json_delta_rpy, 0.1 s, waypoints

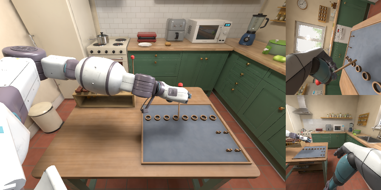R 401 -551 1152, -7 55 -83, 92 35 15, 119, tips 21 -13 152, 30 130 154, 6 130 155. L 690 212 984, 73 11 -67, -34 92 -22, 3, tips 21 -47 153, 33 -70 155, 9 -70 154. Base. Head 40 38. Camera 212 56 1371, 60 51 -61, 65 -76 0

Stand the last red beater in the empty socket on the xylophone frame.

{"right": {"position": {"x": 0.1, "y": 0.1, "z": -0.2}, "rotation": {"roll": -0.3, "pitch": 0.0, "yaw": -0.4}, "thumb": {"thumb_x": -0.1, "thumb_y": 0.1, "thumb_z": 0.0}, "index": {"index_x": 0.1, "index_y": -0.1, "index_z": 0.0}, "middle": {"middle_x": -0.1, "middle_y": -0.1, "middle_z": 0.0}}, "left": {"position": {"x": -15.0, "y": 50.6, "z": 19.1}, "rotation": {"roll": 4.5, "pitch": -7.4, "yaw": -2.3}, "grip": 0.00, "thumb": {"thumb_x": 1.4, "thumb_y": -13.7, "thumb_z": -4.6}, "index": {"index_x": -1.5, "index_y": 7.7, "index_z": -3.1}, "middle": {"middle_x": -0.6, "middle_y": 7.1, "middle_z": -3.2}}, "base": {"forward": 0.0, "left": -0.1, "turn_left": 0.0}, "head": {"pan": -0.8, "tilt": 0.0}}
